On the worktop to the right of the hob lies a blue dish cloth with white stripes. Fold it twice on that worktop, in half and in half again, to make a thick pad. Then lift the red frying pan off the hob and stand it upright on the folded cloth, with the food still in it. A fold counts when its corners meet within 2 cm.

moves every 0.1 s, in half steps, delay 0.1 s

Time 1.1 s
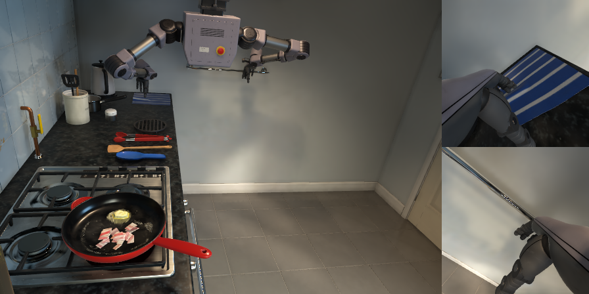C526 R555635806500600500481500598096t515488623i526605624m505606625r484606622l460602603e624567733 L388662747500600500519500402096t515512623i526395624m505394625r484394622l460398603e376599644

hold
Lm500502500
Lm500519499r501511501l500502501
Lm500544485r504542494l505524507
Lm500556462r505564467l511553495
Li500501500m500543456r504552447l512561468
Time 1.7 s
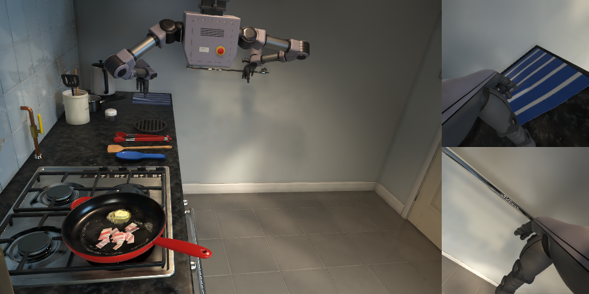C526 R555635806500600500481500598096t515488623i526605624m505606625r484606622l460602603e624567733 L388662747500600500519500402087t515512623i526395624m505426618r486421621l463411608e376599644

Lm500519467r501525456l508541453
Lm500505486r500505477l502512464
Li500499500m500502493r500501493l499499484
Lm500500495r500500495l500499494
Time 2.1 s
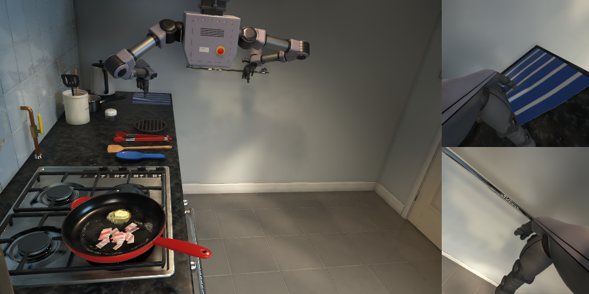C526 R555635806500600500481500598096t515488623i526605624m505606625r484606622l460602603e624567733 L388662747500600500519500402071t515512623i526396625m505456578r489461571l473463564e376599644

Rm500498500 Lr500499496l500500496
Rm500481499r501490501l500498501
Rm500456485r504458494l505476507
Rm500444462r505436467l511447495
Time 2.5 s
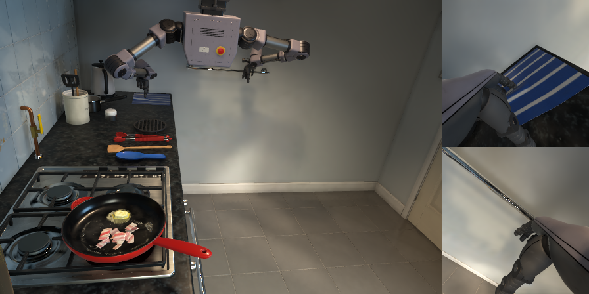C526 R555635806500600500481500598096t515488623i526605624m505595625r484601622l461601604e624567733 L388662747500600500519500402072t515512623i526395625m505456574r489460566l473462560e376599644

Ri500499500m500457456r504447447l512439468
Rm500481467r501475456l508459453
Rm500495486r500496477l502488464
Ri500501500m500498493r500499493l499501484
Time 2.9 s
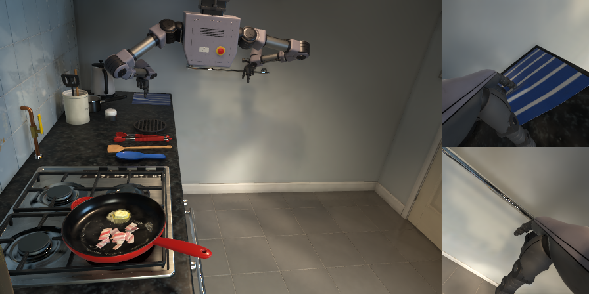C526 R555635806500600500481500598071t515488623i526604625m505544580r489540573l474536571e624567733 L388662747500600500519500402072t515512623i526395625m505456574r489460566l473462560e376599644

Rm500500495r500500495l500501494
Rl500500496
R503500501500502500500
R507500501502504499500
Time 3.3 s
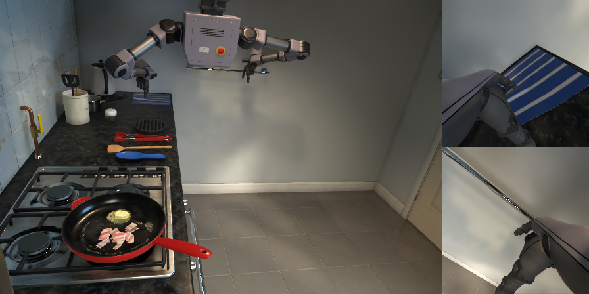C526 R555635806500600500481500598072t515488623i526605624m505544574r489540567l473538560e624567733 L388662747500600500519500402072t515512623i526395625m505456574r489460566l473462560e376599644

R512502500502504499500
R516504500502506499500
R518506499502508499500
R517508497502510499500e487568459
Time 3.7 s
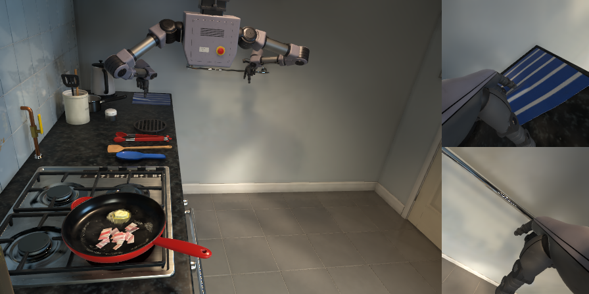C526 R557636806500600501485499599072t515488623i526605625m505544574r489540567l473538560e624574729 L388662747500600500519500402072t515512623i526395625m505456574r489460566l473462560e376599644

R513512495500510500500e480572461
R510516492498510501500e467584457
R502520487495508503500e455600456
R494522485493506504500e444604460
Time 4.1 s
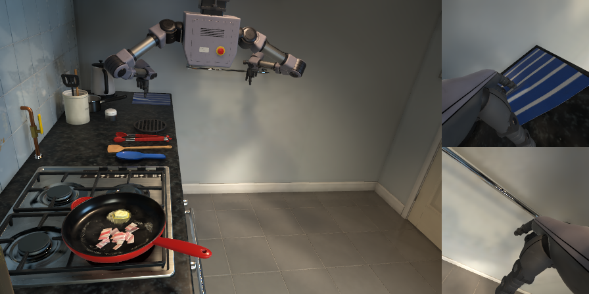C526 R560639804500600500492500600072t515488623i526605625m505544574r489540567l473538560e619591720 L388662747500600500519500402072t515512623i526395625m505456574r489460566l473462560e376599644

R484522484492504507500
R474524482490502508500
R464522481489498509500
R454520482490496510500
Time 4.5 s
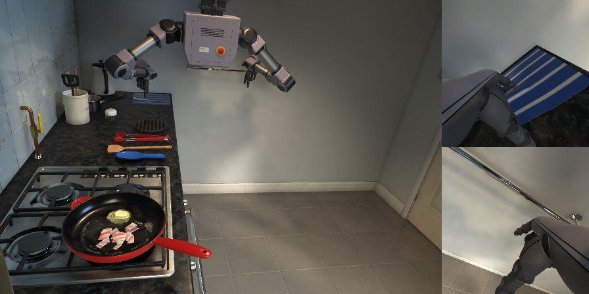C526 R556644801494600494494506600072t515488623i526605625m505544574r489540567l473538560e606612712 L388662747500600500519500402072t515512623i526395625m505456574r489460566l473462560e376599644

R450516484491494512500
R444514486491490512500
R445508487492488511500
R446504489492490511500
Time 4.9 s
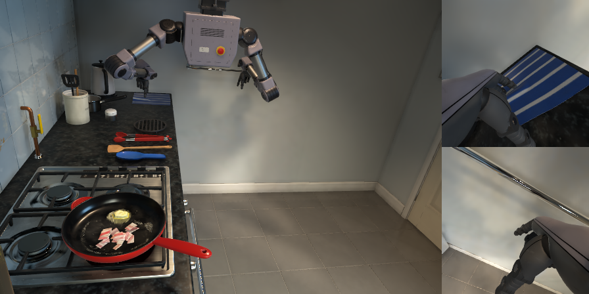C526 R544647797486598487487512599072t515488623i526605625m505544574r489540567l473538560e585630710 L388662747500600500519500402072t515512623i526395625m505456574r489460566l473462560e376599644

R454500491494490510500
R460500495496490509500
R472498495497492506500
R482498496497496504500
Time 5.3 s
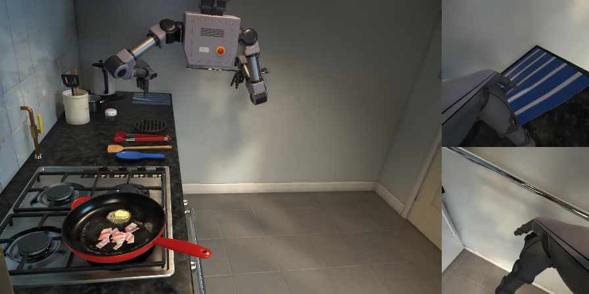C526 R534647795481596482479514597072t515488623i526605625m505544574r489540567l473538560e569637712 L388662747500600500519500402072t515512623i526395625m505456574r489460566l473462560e376599644

hold
hold
hold
Rt500503501i500497501 L500494521503500501500t500497501i500503501
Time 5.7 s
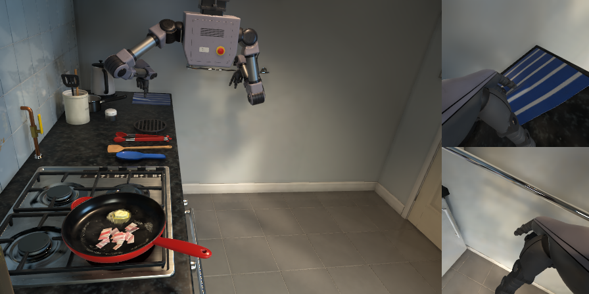C526 R533647795480596481478514597072t515488623i526605625m505544574r489540567l473538560e565638712 L388662747500600500519500402072t515512623i526395625m505456574r489460566l473462560e376599644

Rt500506501i499494501 L501488543504502500500t500494501i499506501
Rt500509501i499491501 L509482566507504496500t500491501i499509501
Rt500505500i500495500 L514476579508506493500t500495500i500505500
Rt500505500i500496500 L528470592508510489500t500495500i500504500
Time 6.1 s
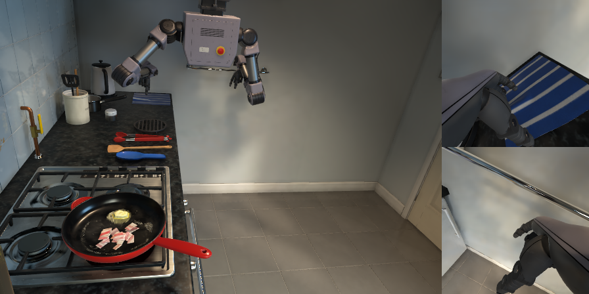C526 R533647795480596481478514597060t515495624i525597626m505544574r489540567l473538560e565638712 L389659757502600504517504402060t515505624i525403626m505456574r489460566l473462560e383610648

Rt500506500i500495500 L538464598507514487500t500494500i500505500
Rt500509500i499491500 L547454597505518488500t500491500i499509500
Ri499490500 L550444586503518494500i499510500
Rt500508500i499489500 L551428575503518501500t500492500i499511500
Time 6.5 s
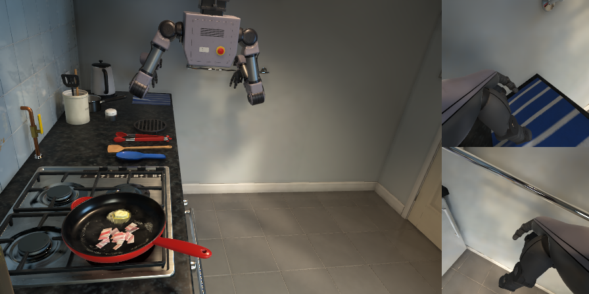C526 R533647795480596481478514597049t515503624i524590626m505544574r489540567l473538560e565638712 L398650777511599507507507400049t515497624i524410626m505456574r489460566l473462560e398632671

R500500500t500508500i499489500 L551416563504520507500t500492500i499511500
Rt500510500i499489500 L549412546507518512500t500490500i499511500
Rt500510500i500496500 L545414532507516512500t500490500i500504500
Rt500503500i500497500 L537430521506514510500t500497500i500503500
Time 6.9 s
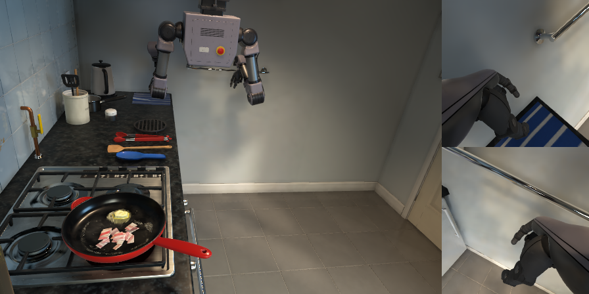C526 R533647795480596481478514597033t515512624i523577626m505544574r489540567l473538560e565639712 L408633790506599511493511401033t515488624i523423626m505456574r489460566l473462560e419641701

Rt500501500 L527446512505510509500t500499500
Rt500502500i500498500 L514472504500504504500t500498500i500502500
Rt500499500i500498500r500500499 Lt500501500i500502500
Rt500508499i499490498m500500499r500500498l500500499 Lt500492499i499510498m500500499r500500499l500500499
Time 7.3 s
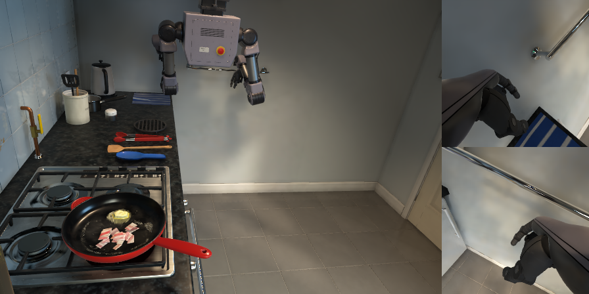C526 R533647795480596481478514597029t515516624i523575626m505544574r489540567l473538560e565638712 L413623792502599513486513402028t515484624i523425626m505456574r489460566l473462560e433639717

Rt500501500i500500499m500499500r500500499l500499500 L500502500500500500500t500499500i500500499m500501500r500499500l500501500
Rt500502500i500502500l500500501 Lt500498500i500498500r500500501l500500501
Rm500500501r500500501l500500501 Lm500500501r500500501l500500501
B494502506
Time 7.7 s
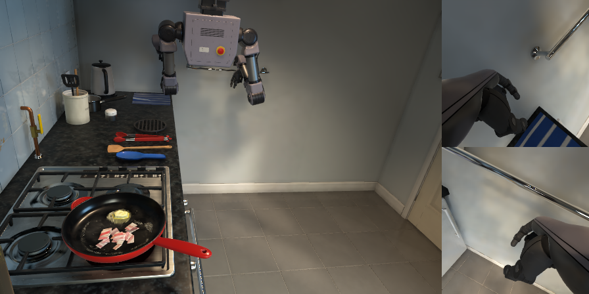C526 R533647795480596481478514597025t515518624i523574625m505543574r489540566l473537560e565638712 L413623792502599513486513402025t515482624i523426625m505457574r489460567l473463560e433639718

B484506517
B473511530
B463514541
B453517551
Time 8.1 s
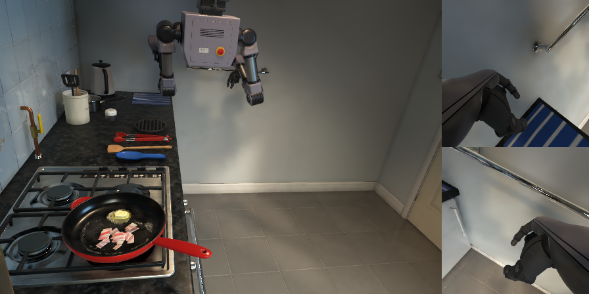C526 R525647789481596480472514595026t515518624i523574625m505544574r489540566l473537560e563638710 L406623779501599513492513401026t515482624i523426625m505456574r489460567l473463560e431639709

B447519557
B442520563
B439521566
B437521568
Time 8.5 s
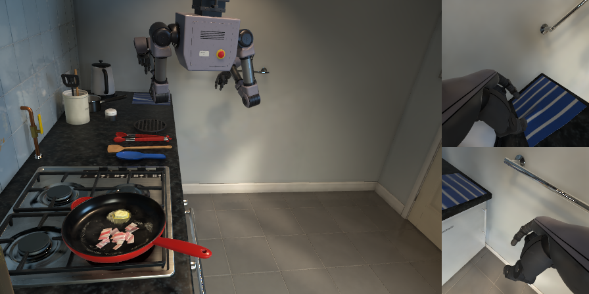C526 R502647766486596476454515587026t515518624i523574625m505544574r489540566l473537560e555639695 L388623732499599513513513402026t515482624i523426625m505456574r489460567l473463560e426639665

B439521566
B442520563
L500500500 B449518557
B455516550
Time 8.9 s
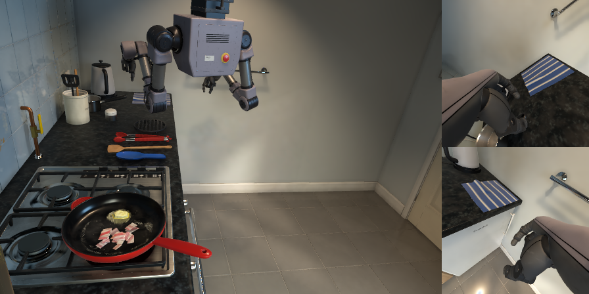C526 R488647744490596474440515578026t515518624i523574625m505544574r489540566l473537560e552639685 L380623691497599512529513405026t515482624i523426625m505456574r489460567l473463560e429639636

B465513539
B475509527
B487505515
hold
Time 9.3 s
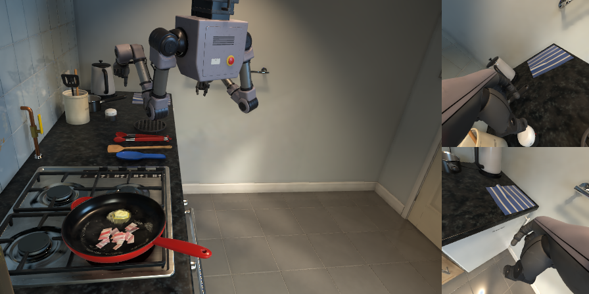C526 R481647729493596473432515571026t515518624i523574625m505544574r489540566l473537560e551639676 L380623665495599512539513409026t515482624i523426625m505456574r489460567l473463560e434639612

hold
hold
hold
hold
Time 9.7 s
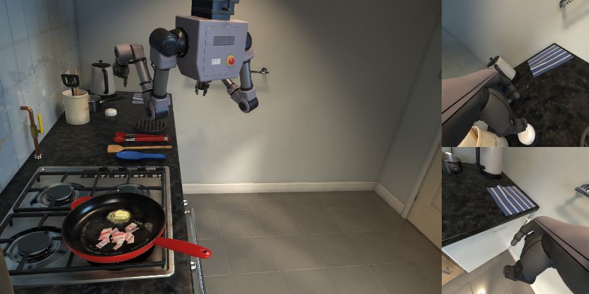C526 R480647729493596473431514571026t515518624i523574625m505544574r489540566l473537560e551638675 L379623665495599512539513409026t515482624i523426625m505456574r489460567l473463560e435639611

R500502500 L500502500
R500514500e500514500 L500514500e500514500
R500530500e500532500 L500530500e500530500
R500544500e499542498 L500544500e501542497
R500552500e501544493 L500552500e507546492
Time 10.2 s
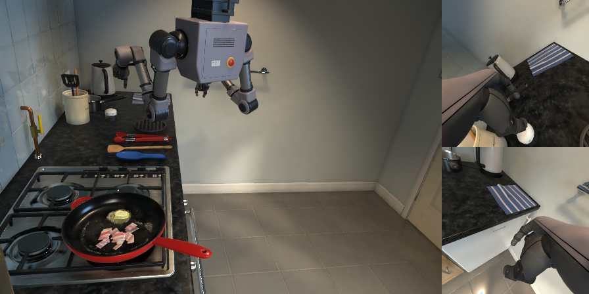C526 R480650729493596473431514571026t515518624i523574625m505544574r489540566l473537560e551641675 L379627665495599512539513409026t515482624i523426625m505456574r489460567l473463560e435642611

R500550500e501542493 L500550500e505544493
R500542500e499542498 L500544500e501542497
R500540500e500542500 L500540500e500542500
R500538500e501540502 L500538500e498540501
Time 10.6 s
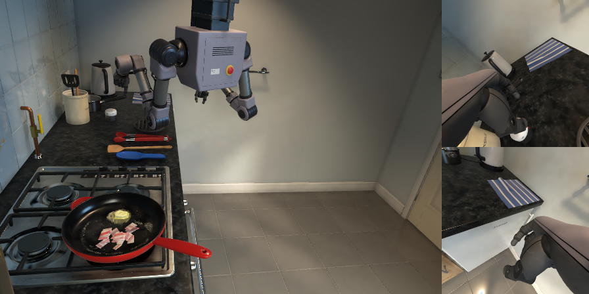C526 R480661729493596473431515571026t515518624i523574625m505544574r489540566l473537560e551651674 L379637665495599512539513409026t515482624i523426625m505456574r489460567l473463560e436651610

R500540500e501542502 L500540500e498542501
R500536500e499542503 L500536500e497540504
R500530500e498542508 L500530500e493540508
R500516500e499526507 L500516500e493524508
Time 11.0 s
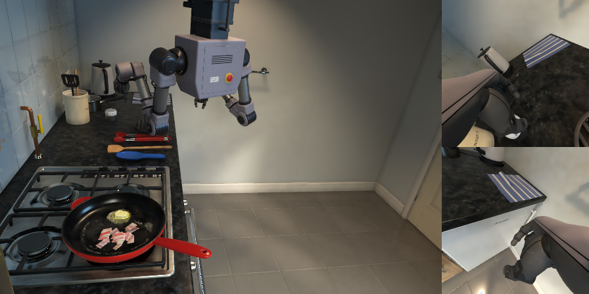C526 R480669729493596473431514571026t515518624i523574625m505544574r489540566l473537560e551659674 L379646665495599512539513409026t515482624i523426625m505456574r489460567l473463560e436660610

R500502504e501500497 L499500503
R500510500
hold
hold
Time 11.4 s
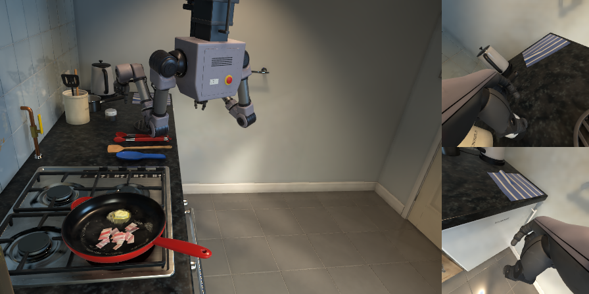C526 R480670728492596473431515571026t515518624i523574625m505544574r489540566l473537560e551661674 L379647665495599512539513409026t515482624i523426625m505456574r489460567l473463560e435661611

hold
L501498502
L501490502
L501484502
L499480503
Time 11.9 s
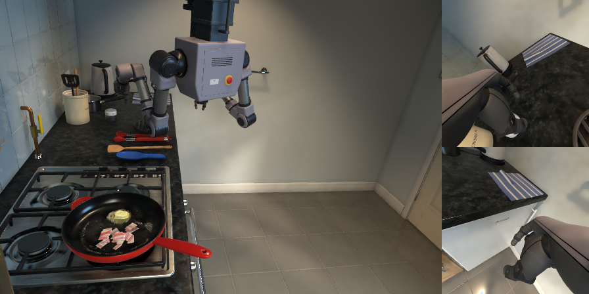C526 R480670729493596473431514571026t515518624i523574625m505544574r489540566l473537560e551661674 L379645665495599512539513409026t515482624i523426625m505456574r489460567l473463560e435661612

hold
hold
hold
hold
R491496509502498499500 L490502519499502498500
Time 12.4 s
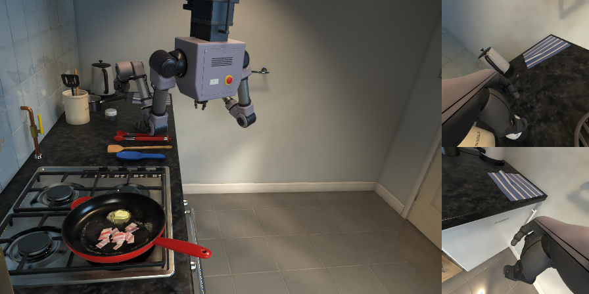C526 R480670729492596473431514571026t515518624i523574625m505544574r489540566l473537560e551661675 L379644665495599512539513409026t515482624i523426625m505456574r489460567l473463560e434661613

R484492520504494500500 L481504540497504495500
R471486534509490500500 L470506565496504493500
R468484541511488499500 L466508579493506492500
R459482541509486500500 L465502588493508492500
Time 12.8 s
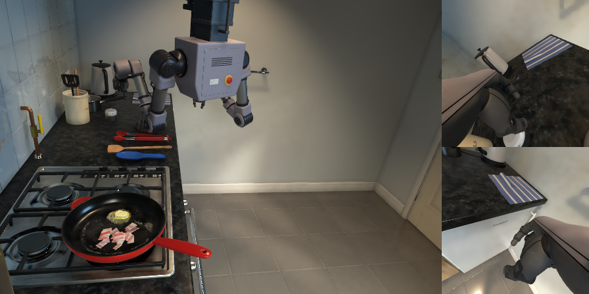C526 R477668733494597476429512569026t515518624i523574625m505544574r489540566l473537560e545662678 L376645673499600510538509408026t515482624i523426625m505456574r489460567l473463560e430658619

R454480541511484499500 L467498596492510490500
R448480538508482498500 L470492599492510490500
R445480533507480496500 L473488600491510491500
R440480529505480497500 L483480601489512492500
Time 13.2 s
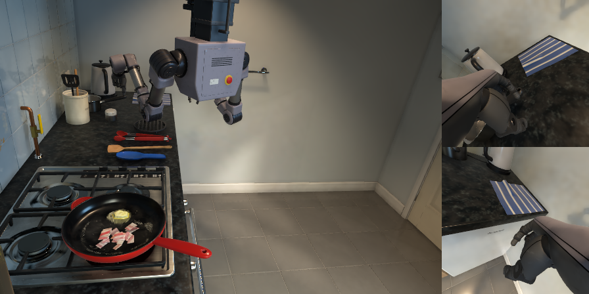C526 R468665742497598482421509561026t515518624i523574625m505544574r489540566l473537560e529662685 L369645692507600503531501405026t515482624i523426625m505456574r489460567l473463560e422649635

R439482522503480498500 L494476595489514492500
R437484519501478497500 L505470591488516495500
R436484517501476497500 L512468587486516496500
R435484515500476500500 L518474582488516500500
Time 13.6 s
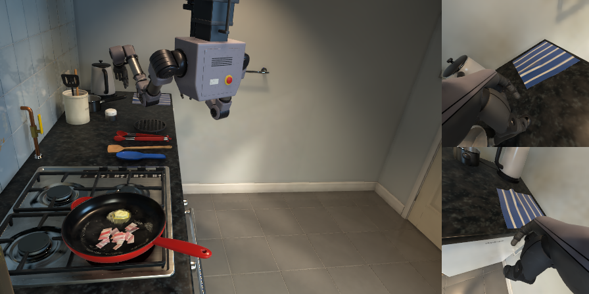C526 R455661747502599485413509548026t515518624i523574625m505544574r489540566l473537560e510659690 L367640712512599493521490403026t515482624i523426625m505456574r489460567l473463560e416633650

R435486515499476503500 L519486574493514504500
R439488518497478504500 L510512568500510509500
R439486522498478505500 L499532567509506511500
R444486527499480507500 L486548561515502510500
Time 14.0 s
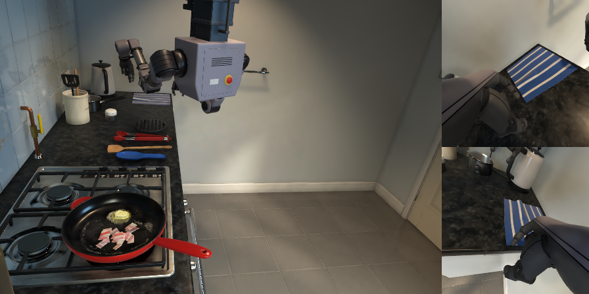C526 R441658751505599484405509531026t515518624i523574625m505544574r489540566l473537560e497653696 L370637728509598485511484402026t515482624i523426625m505456574r489460567l473463560e416620660

R451486527499482507500 L481554556519500510500
R462488526499486507500 L481548547517498509500
R473492522499490507500 L486532536513498507500
R488496511 L492516518
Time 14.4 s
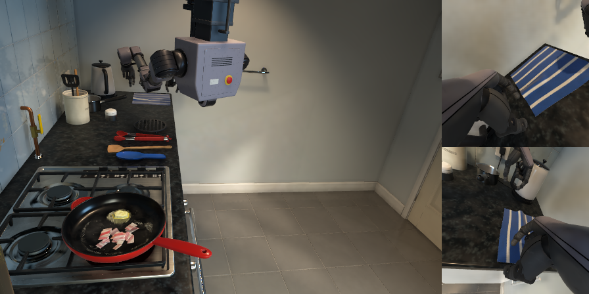C526 R430654756502599484402505518026t515518624i523574625m505544574r489540566l473537560e491646704 L367647741503600495511495401026t515482624i523426625m505456574r489460567l473463560e416619661

L496508505504500503500
hold
R500502500
R498504501 L501502502
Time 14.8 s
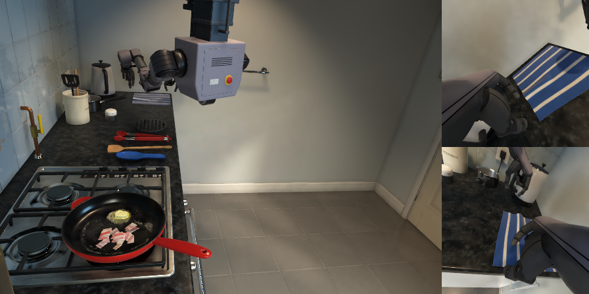C526 R429654758501599484401503516026t515518624i523574625m505544574r489540566l473537560e490645706 L366649743501600498512498401026t515482624i523426625m505456574r489460567l473463560e416619661

R492514498502498499500 L500518504
R484528495503496501500 L499536507
R478544494505494502500 L500552509501500502500
R474554494507492501500 L501564513
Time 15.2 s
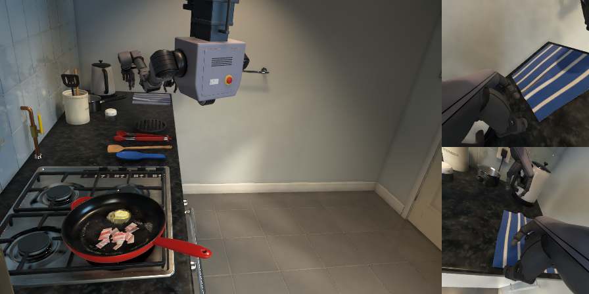C526 R427657757501599485401503514026t515518624i523574625m505544574r489540566l473537560e489645704 L366653744501600498512498401026t515482624i523426625m505456574r489460567l473463560e416619661

R474556494506492499500 L504568516
R478554498504494500500 L503564517503500501500
R486546499504496500500 L504556516
R495538498503498501500 L507546512
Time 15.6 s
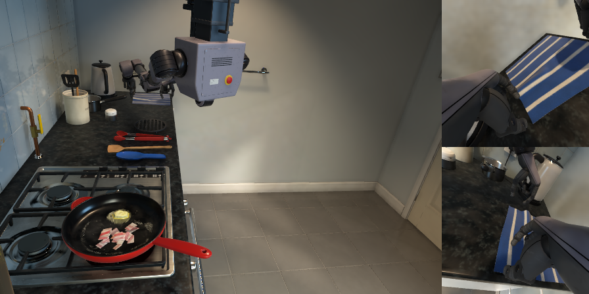C526 R421670757502599489400503509026t515518624i523574625m505544574r489540566l473537560e487646699 L366668748500600499512499401026t515482624i523426625m505456574r489460567l473463560e416618661

R497530499 L506532510
R500522500 L505524509
R500510500 L503512505
hold
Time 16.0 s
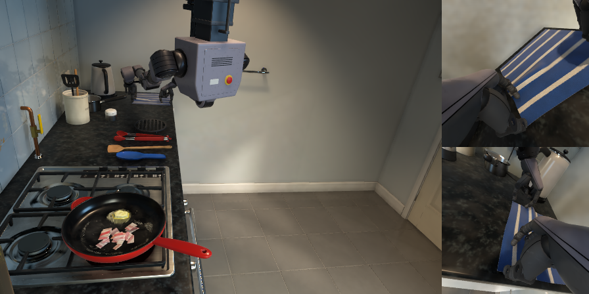C526 R421675757502599490400503508026t515518624i523574625m505544574r489540566l473537560e488647698 L367675750500600499512499401026t515482624i523426625m505456574r489460567l473463560e415616662

hold
hold
R500502500 L500504500
R500510500 L500510500
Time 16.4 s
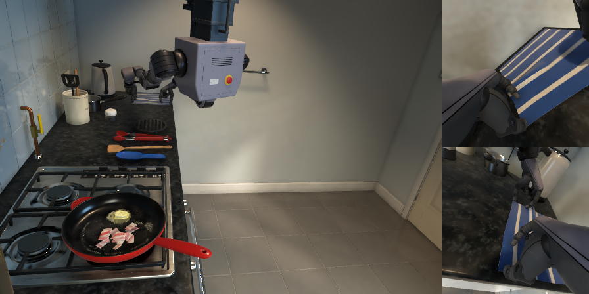C526 R421676756502599490400502508026t515518624i523574625m505544574r489540566l473537560e488647698 L367675750500600500512500401026t515482624i523426625m505456574r489460567l473463560e415616662

R500516500 L499514498
R502518499 L499516498
R503518498t500504500i500498500 L501518497t500496500i500503500
R503514496l500500499 L502516495r500500499l500500499
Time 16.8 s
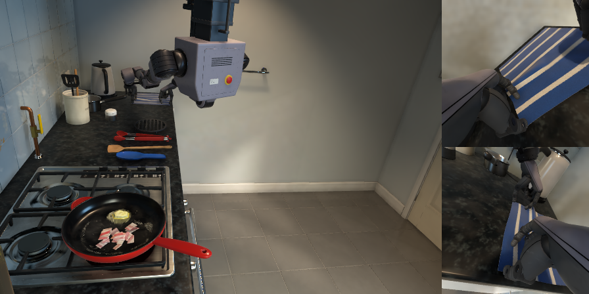C526 R420677757500600490400501508025t516518624i523572625m505544574r489540566l473537560e488647698 L367676751500600500512500401026t516483624i523427625m505456574r489460567l473463560e415615662

R503514496t500511499i500493499m500500498r500501498l500500498 L503514494t500488499i499508499m500500498r500500497l500500498
R501512497t500517497i499487497m500500497r500500497l500500497 Lt501482497i499514497m500500497l500500497
R500510496t501518496i499486496m500500497 L503512494t501482496i499515496m500500497r500500497
Rt500515497i499488497m500500497r500500497l500500497 Lt501485497i499512497m500500497r500500497l500500497
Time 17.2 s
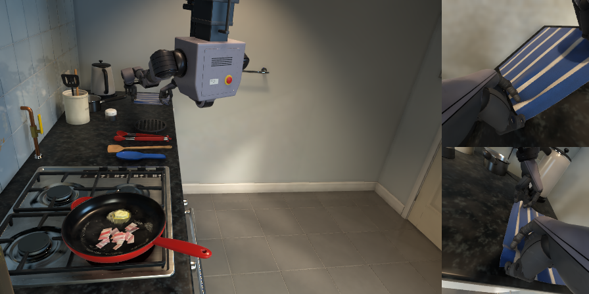C526 R420677757501599490400502508011t516528623i522564623m505544572r489540564l473537558e488647698 L367677751500600500512500401009t515471623i522438623m505456572r489460564l473463558e414614662

R498506497t500509498i499492498m500500497r500500497 Lt501491498i500507498m500500497r500500497
R496506500t500505499m500500497l500500498 Li499505499m500500497r500500497l500500498
R496506500t500505499i499494499m500500497r500500497l500500498 L501508497t500496500i500505499m500500497r500500497l500500498
R496506497m500500497l500501498 Lt500495500i500506499m500500497l500499498
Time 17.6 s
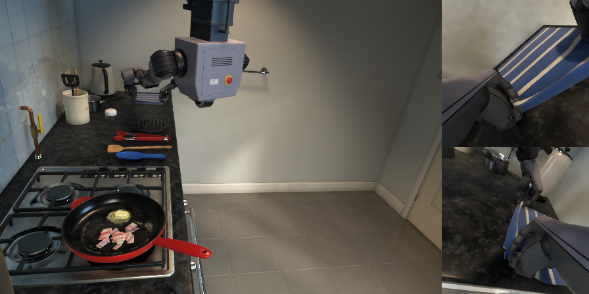C526 R419678757502599490400502508000t516540620i521555621m505544569r489540561l473537555e487647698 L367677750500600500512500401000t516460620i521445622m505456569r489460560l473463555e414615662

R498508497t500505499i499495499m500500497r500501497l500501498 L501510497t500494499m500500497r500499497l500499498
Rt500506499i499494499m500500497l500501498 Lt500493498i499508497m500500497l500499498
Rm500500497r500501498l500501498 L502512495t500492498m500500497l500499498
Rt500507498i499493498r500501498 Lr500499499
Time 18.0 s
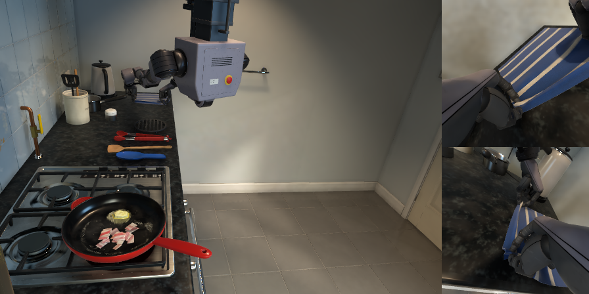C526 R418677757501599490400502508000t516540621i521554622m505544565r488541558l473539553e487647698 L367677751500600500512500401000t516460621i521446623m505456565r488459557l473461553e414614662

Rt501509498m500501498l500501499 Li499509497m500499498l500499499
Ri500492497r500501499l500501499 Lt500492497r500499499l500499499
Rr500501499 Lr500499499
R503512496t500510497i499491497 Lt500491497i499510496
Rr500501500
hold
Ri499491496
Rt501511496
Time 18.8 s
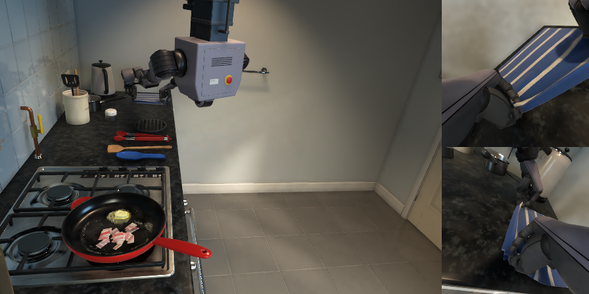C526 R418677757501599490400502508000t516540622i521553623m505545563r488543556l472540551e487647698 L367677751500600500512500401000t516460622i521446623m505455563r488457556l472460551e414615662

R503508494500500500500 L502508492
R505490488499500503500 L502494483501498502500
R504468479498498505500 L503472473503498501500
R502442474500498509500i499490496 L503446469507498501500t501490497
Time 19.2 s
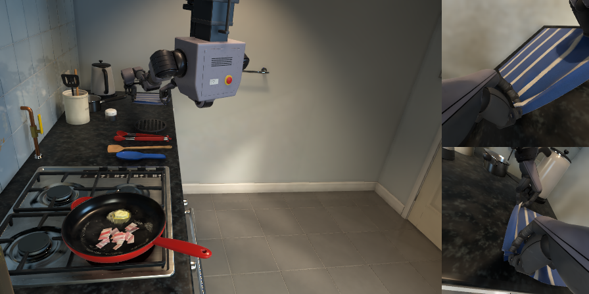C526 R419675755500599490400501508000t515540622i521553623m505545563r488543556l472540551e487647698 L367676748499600501513501401000t515460622i521446623m505455563r488457556l472460551e416618661

R499424473502498512500 L501428465508498502500i499510496
R503414469501498513500 L503422457508496502500
R503412464499498514500 L504420454510496501500t502490496i499511496
R502412462499498514500 L502418451510498501500t502489496
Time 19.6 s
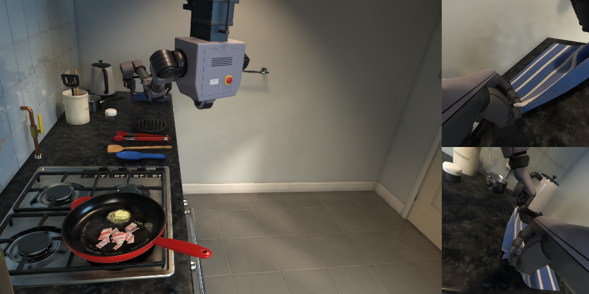C526 R419659749491599491401492507000t515540622i521553623m505545563r488543556l472540551e487648695 L368661740498600508515508401000t515460622i521446623m505455563r488457556l472460551e422630656

R504412461499498514500 L501416449510498501500
R503410460500496516500 L504416445510496501500i499511495
R502410458500496516500 L503418443512496500500
R501414461500498516500 L502420446512496500500i499512495
